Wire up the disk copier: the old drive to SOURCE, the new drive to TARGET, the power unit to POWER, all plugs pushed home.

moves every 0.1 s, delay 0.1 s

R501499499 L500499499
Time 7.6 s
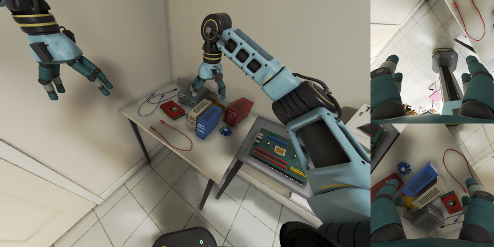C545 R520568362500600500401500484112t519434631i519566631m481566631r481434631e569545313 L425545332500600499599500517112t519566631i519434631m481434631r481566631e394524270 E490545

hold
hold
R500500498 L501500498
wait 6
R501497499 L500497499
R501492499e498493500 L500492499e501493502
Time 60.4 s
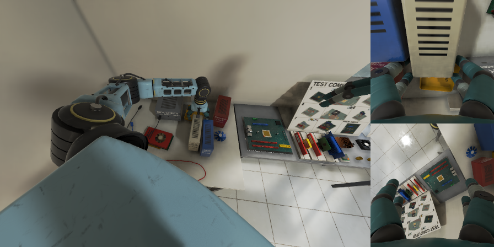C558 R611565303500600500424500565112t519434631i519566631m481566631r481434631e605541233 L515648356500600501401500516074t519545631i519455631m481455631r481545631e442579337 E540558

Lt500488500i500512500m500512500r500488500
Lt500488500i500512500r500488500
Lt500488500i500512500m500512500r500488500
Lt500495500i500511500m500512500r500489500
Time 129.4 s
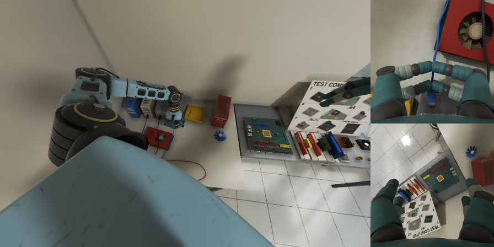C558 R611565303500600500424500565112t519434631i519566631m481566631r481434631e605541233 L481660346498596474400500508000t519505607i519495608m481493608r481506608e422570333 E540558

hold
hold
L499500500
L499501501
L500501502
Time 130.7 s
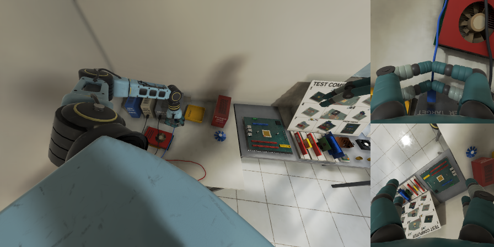C558 R611565303500600500424500565112t519434631i519566631m481566631r481434631e605541234 L481662349498596474400500508000t519505607i519495608m481493608r481506608e423571334 E540558

hold
L500499504
L500499505
L500499507
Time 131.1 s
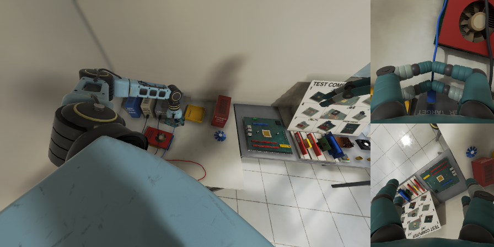C558 R611565303500600500424500565112t519434631i519566631m481566631r481434631e605541234 L481662349498596474400500508000t519505607i519495608m481493608r481506608e424571334 E540558

L501498508
L501498509
L501499510
L501499508
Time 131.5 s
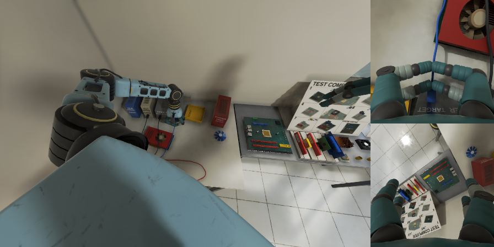C558 R611565303500600500424500565112t519434631i519566631m481566631r481434631e605541234 L481662351497596473400500508000t519505607i519495608m481494609r481506609e424571335 E540558

L501499508
Lm500516484
Lr500484484
hold
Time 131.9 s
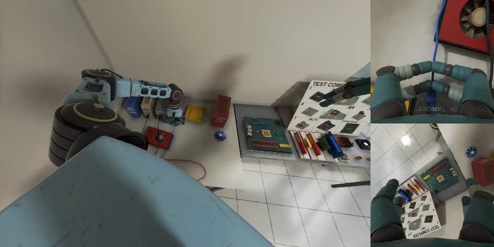C558 R611565303500600500424500564112t519434631i519566631m481566631r481434631e605541235 L482662352497596474400500508000t519505607i519495608m481494609r481506609e425572335 E540558

hold
hold
L500498503e501496502
L500498499t500490492i500516485
L500498498t500495495i500510490m500510489r500490489
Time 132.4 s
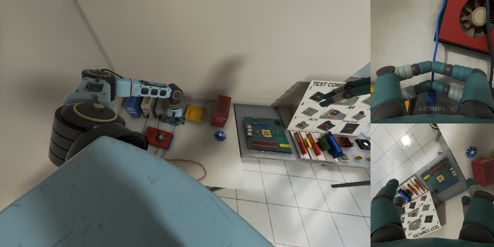C558 R611565303500600500424500565112t519434631i519566631m481566631r481434631e605541235 L482662352497596474400500508000t519505607i519495608m481494609r481506609e425571335 E540558

Lt500505500i500497498m500498497r500502497
Lt500513501i500488500m500489500r500511500
Li500487501m500487501r500513501
Lt500508502i500490502m500487503r500513502
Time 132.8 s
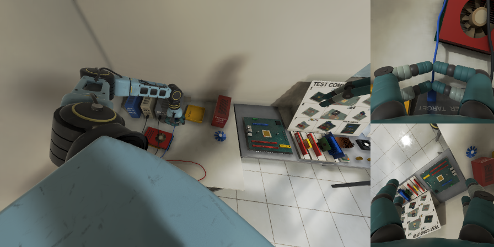C558 R611565303500600500424500565112t519434631i519566631m481566631r481434631e605541233 L482661350498597474400500508008t519513608i519489608m481489607r481511608e424570334 E540558

Lm500495501r500506501
Lr500501500
L500498498t500503500i500497500m500499500r500501500
L500492495
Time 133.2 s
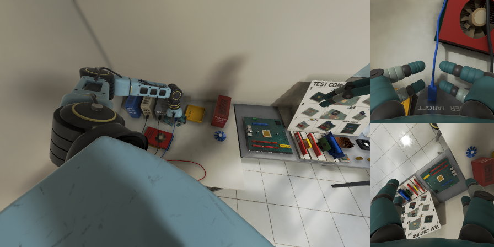C558 R611565303500600500424500565112t519434631i519566631m481566631r481434631e605541233 L481661350498597474400500508021t519519609i519482609m481481609r481520609e424570334 E540558

L498484492500499500500t500504500i500496500m500497500r500503500
L490479488500496500500
L478479485501491500500r500502500
L458487483501482500500
